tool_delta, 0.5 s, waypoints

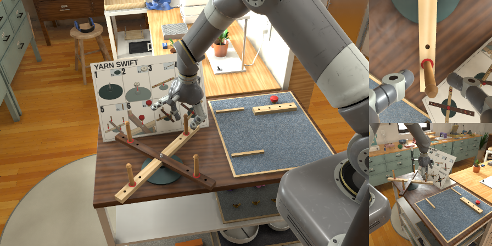R -24 755 934, -7 100 6, -78 -10 61, 47, tips 0 -36 176, 30 121 160, 0 34 178, -30 120 161. Base. Camera 885, -2 64 77, 100 4 0

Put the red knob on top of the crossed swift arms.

R500504474500500500501t500499500i500504497m500501500r500505496 B500500500
